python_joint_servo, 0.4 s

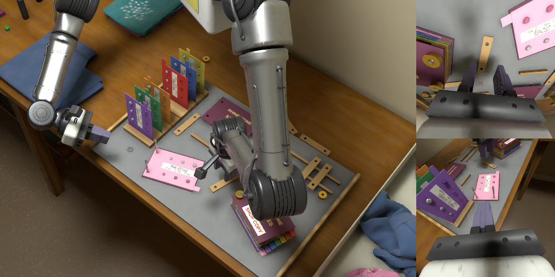R joints 29 14 -64 61 103 -86 66, 323 -8 949, -72 59 -37, 64 77 0, 0. L joints 26 48 -117 117 4 -63 -70, 79 219 893, 2 -3 -100, 7 -100 3, 36. Torso joints 627. Base. Camera 547 898 2185, -30 -50 -81, -86 52 0
right.servo_j([0.501, 0.251, -1.124, 1.068, 1.795, -1.508, 1.152])
right.gripper.move(0.000)
left.servo_j([0.458, 0.838, -2.048, 2.045, 0.068, -1.100, -1.220])
left.gripper.move(0.036)
torso.move(0.627)
base.move(0.000, 0.000, 0.000)

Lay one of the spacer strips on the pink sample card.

left.servo_j([0.470, 0.823, -2.056, 2.040, 0.109, -1.129, -1.245])
